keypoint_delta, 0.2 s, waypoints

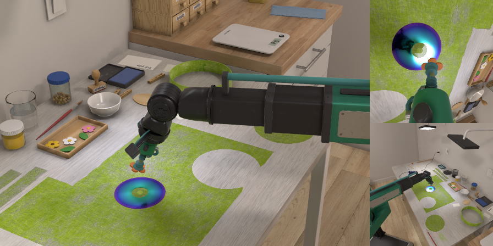R -119 823 1158, -35 93 8, -91 -36 19, 0. Camera 1647, -1 52 85, 100 1 0

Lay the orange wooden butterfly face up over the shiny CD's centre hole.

R498513490526506492525510492
